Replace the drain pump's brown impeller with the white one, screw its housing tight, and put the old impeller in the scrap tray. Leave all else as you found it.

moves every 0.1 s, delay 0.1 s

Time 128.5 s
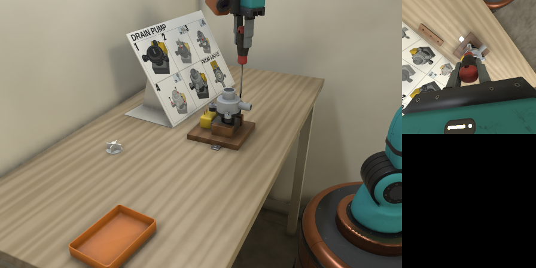C528 R526567505500600500532500405032

R501499499500574500500
R501499500501574500500
R501499500501575500500
R501498500501575500500
R501498499501575500500
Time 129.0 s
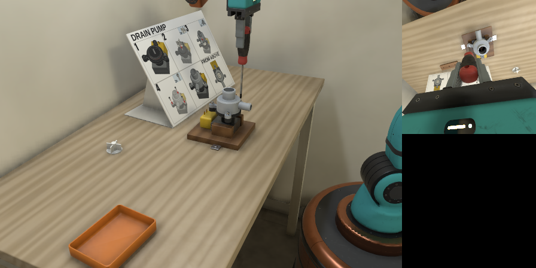C528 R526567505500600499436500423032

R500498499501574500500
R500499499500574500500
R501499500500560500500
R501499500500538500500
hold
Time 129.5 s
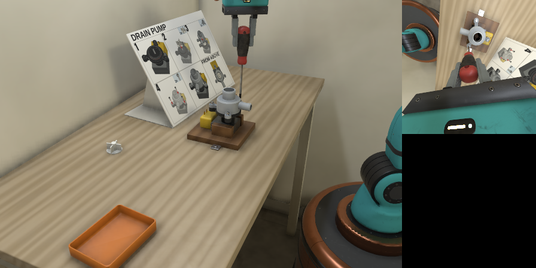C528 R526567505500600499400500502032

hold
hold
R501499500500501500500
hold
hold
R501499500500504500500
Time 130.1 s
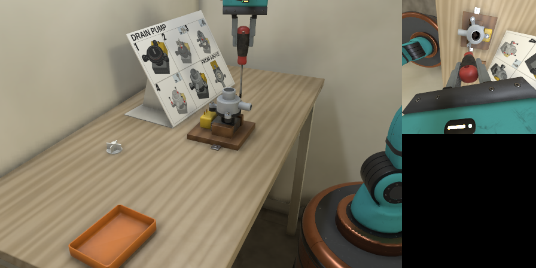C528 R526567505500600500400500507032

R501499500500523500500
R500499500500545500500
R500499501500562500500
R501500501500570500500
R501502501500559499500
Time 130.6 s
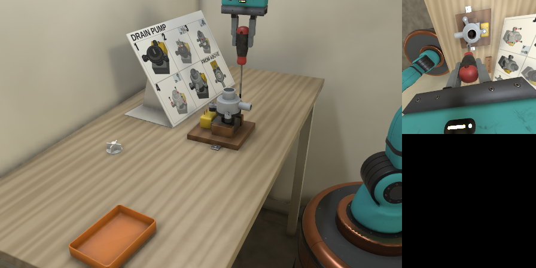C528 R526567505499600500414500551032

R501506500500538499500
R501507500500503499500
R501505499500469500500
R501502500500445500500
R501502499500432500500
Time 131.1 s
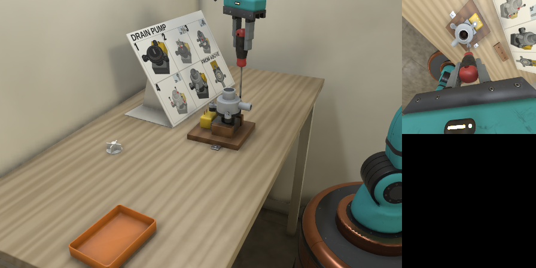C528 R526568505500600500428500569032

R501502499500427500500
R502502499500425500500
R502502500500425500500
R502502500500425500500
R502502500500425500500
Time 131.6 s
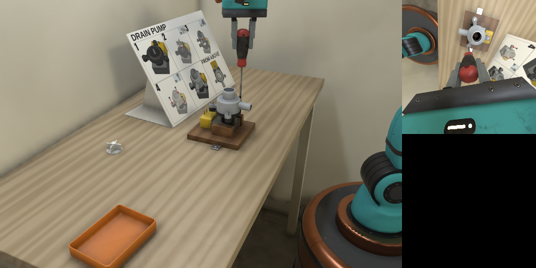C528 R526568505500600500402500479032

R502502500500424500500
R502502500500424500500
R502502501500424499500
R502502501500425499500
R502502501500425499500
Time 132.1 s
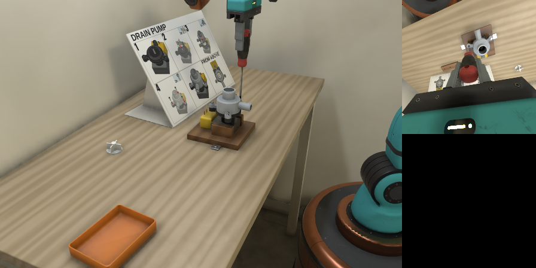C528 R526568504500600500467500405032

R502502501500425499500
R502502501500425499500
R501502501500425499500
R501502501500424499500
R501502501501424499500
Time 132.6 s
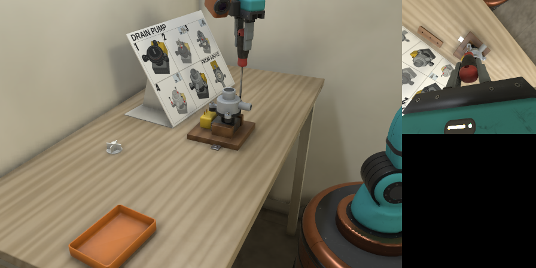C528 R526568505500600500563500422032

R501502501501424500500
R501502501501425500500
R501502501501425500500
R500502501501425500500
R500502500501425500500
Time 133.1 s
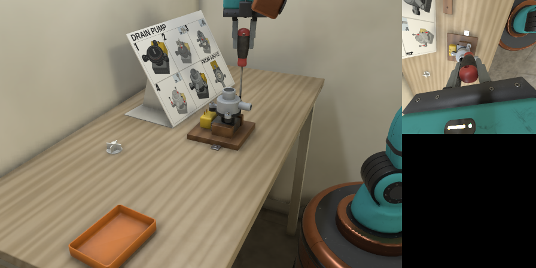C528 R526568505500600500599501513032

R500500500501435500500
R501495500501456500500
R501492500501487500500
R501492500500523500500
R502494500500550500500
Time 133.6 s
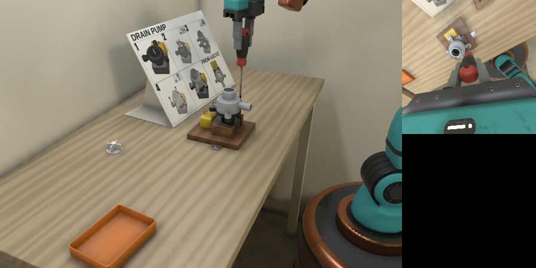C528 R526567505500600500572500569032

R501497500500566500500
R501498500500572500500
R501498500500574501500
R502498500500574501500
R502498500500574501500
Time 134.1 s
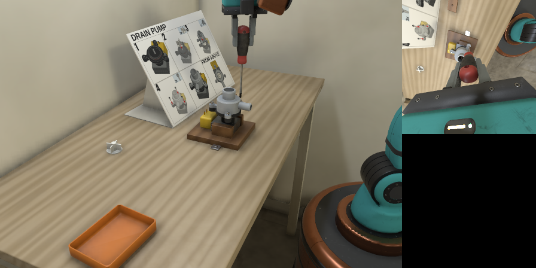C528 R526567505501600501599500487032

R502499499500574501500
R501499499500574501500
R501499499500575501500
R501499500500575501500
R501499500500575500500
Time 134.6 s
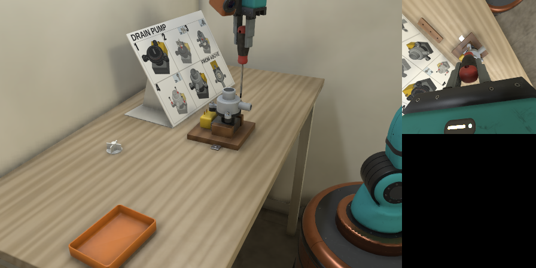C528 R526566505501600500541500409032

R501499500500574500500
R500499500501574500500
R500498499501574500500
R501498499501574500500
R501498499501575500500
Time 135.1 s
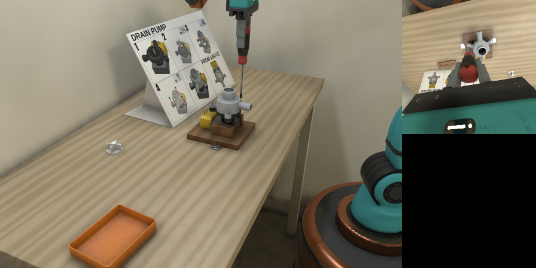C528 R526567505501600500444500417032

R501499500501575500500
R501499500501574500500
R500499500500560500500
R501499500500538500500
hold
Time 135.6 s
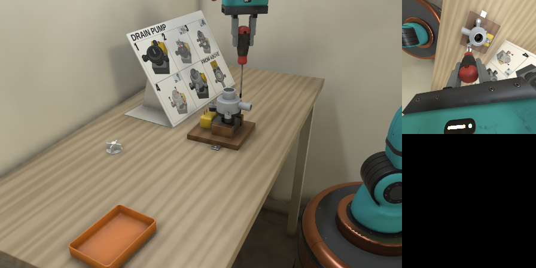C528 R526566505500600500400500498032

R501499500
hold
hold
R501498500500504500500
R501498500500523500500
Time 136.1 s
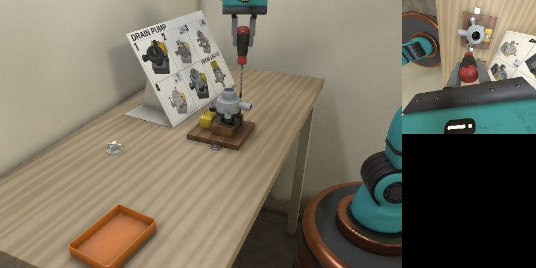C528 R526567505500600500400500507032

R501499500500545500500
R501499500500562500500
R501500500500570500500
R500502500500559499500
R500506500500538499500
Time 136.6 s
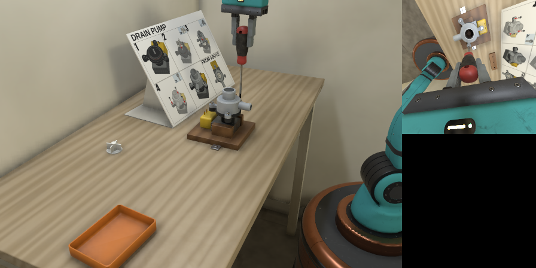C528 R526567505500600500426500567032

R500507500500503499500
R501505500500470500500
R501502500500445500500
R501502500500432500500
R501502500500427500500
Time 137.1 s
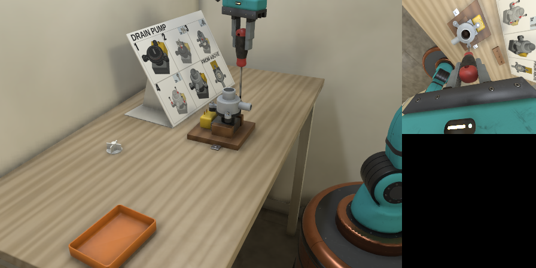C528 R526568505500600500417501556032

R501502500500425500500
R502502500500425501500
R502502500500425501500
R502502500500425501500
R501502500500424500500
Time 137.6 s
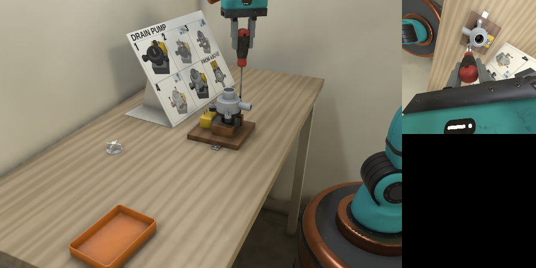C528 R526568504500600500409500459032

R501502500500424500500
R501502501500424500500
R502502501500425500500
R502502501499425500500
R501502501500425500500
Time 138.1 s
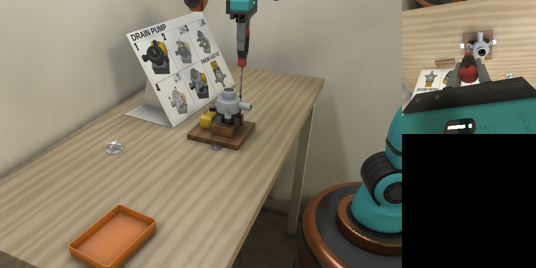C528 R526568504500600500487500401032

R501502501500425500500
R501502501500425500500
R501502501500425500500
R501502501500425500500
R501502500500425500500
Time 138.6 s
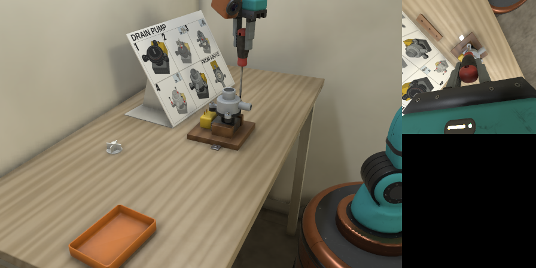C528 R526568505500600500578500437032

R500502500500425500500
R500502500500424500500
R500502500500424500500
R501502500500424500500
R501502500500425500500
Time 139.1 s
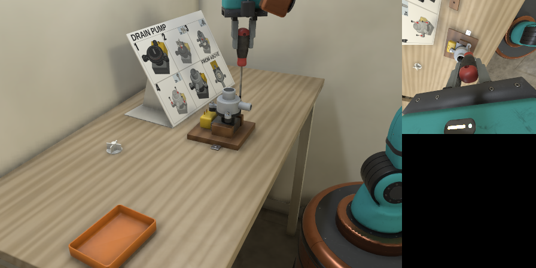C528 R526568505500600499594500533032

R501502500501425500500
R500502500501432500500
R500502500501452500500
hold
R501502500500489500500
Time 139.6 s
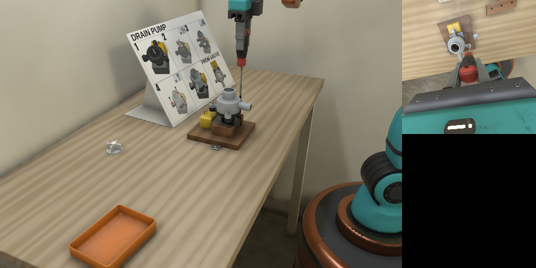C528 R526568505500600500535500594032

hold
hold
hold
hold
R501498500
R501494500
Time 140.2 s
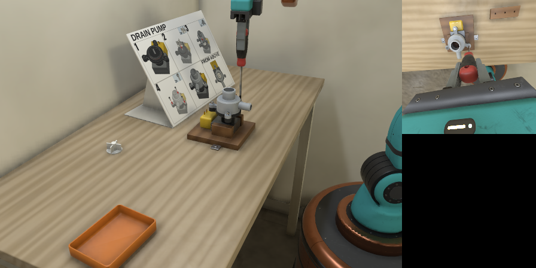C528 R526568505500600500529500596032

R502486498500501500500
R503478495500503499500
R507473484499510497500
R510472471497518494500
R513476452494529490500
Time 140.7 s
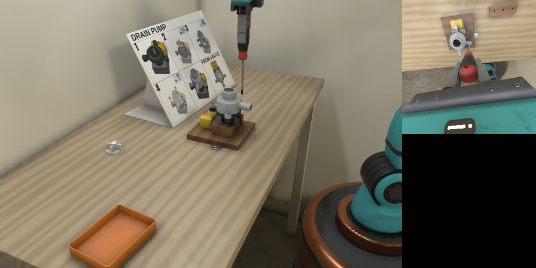C528 R527561501503600499537500593032

R515482436491537487500
R512491423488544486500
R508498416485548486500
R500508414483550487500
R491517416481551489500
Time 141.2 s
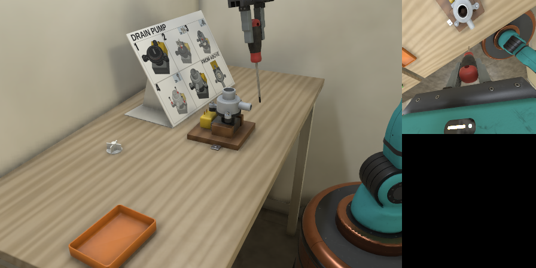C528 R531558473514597479582501557032

R483529421479551492500
R477539427478551495500
R471548436477551498500
R467554444477550501500
R465557455479548503500
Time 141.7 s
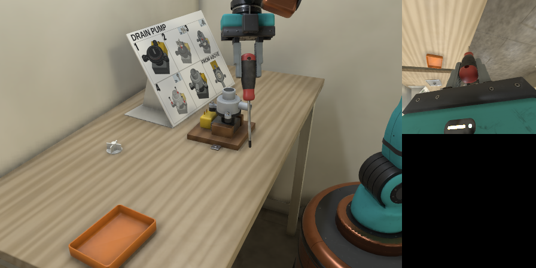C528 R521573445496586449600500492032

R467558465482543505500
R474552477486534505500
R482545485490525504500
R490532493494515503500
R496522497
